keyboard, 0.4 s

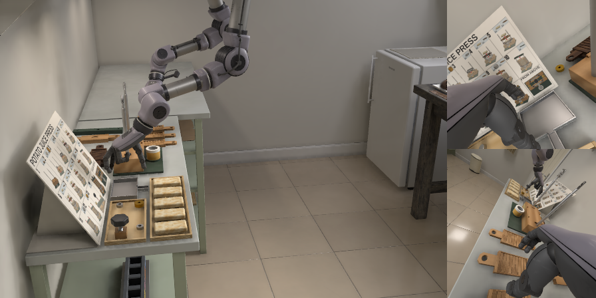R -291 660 2045, 0 100 0, -21 0 -98, 68, tips 15 5 124, 24 88 125, 5 88 126, -11 40 66, -27 37 59. L -323 660 1498, 0 100 0, 98 0 18, 92, tips 15 7 124, 25 -99 126, 5 -101 125, -11 -40 66, -27 -38 60. Base. Camera 757, -1 37 93, 100 2 0

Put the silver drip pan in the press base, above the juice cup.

B -5 -22 -2.5
